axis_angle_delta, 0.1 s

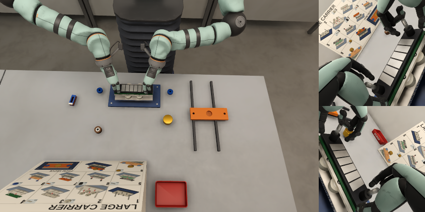R 429 -127 89, 0 0 -100, 94 34 0, 25, tips 13 13 104, 13 64 106, 5 37 55. L 429 12 91, 0 0 -100, -94 35 0, 27, tips 13 -12 104, 13 -66 105, 6 -36 56. Base. Camera 814 41 792, -39 2 -92, -1 100 3

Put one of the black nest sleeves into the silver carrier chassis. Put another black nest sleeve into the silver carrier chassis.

right position: 0.0 0.0 0.0; gripper: 2.7; thumb: 0.0 -0.1 0.0; index: 0.0 0.2 0.0; middle: 0.0 -0.1 0.7
left position: 0.0 0.0 -0.1; gripper: 4.8; thumb: 0.0 1.4 0.0; index: 0.0 -1.5 0.0; middle: -0.1 -0.1 0.7
base: 0.0 0.0 0.0
